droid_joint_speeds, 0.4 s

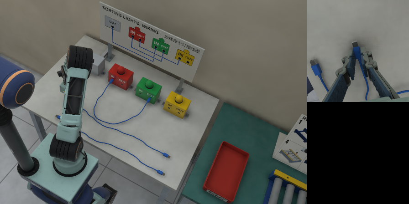R joints -15 37 23 119 -22 24 -35, 375 267 31, 0 11 -99, 100 -2 0, 14. Torso joints 378. Base. Camera -347 -420 1468, 55 16 -82, 45 -88 13

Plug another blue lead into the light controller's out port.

[-0.03, -0.14, -0.03, -0.06, 0.18, 0.14, 0.26, 1.00, 0.000, 0.000, 0.000, 0.000]
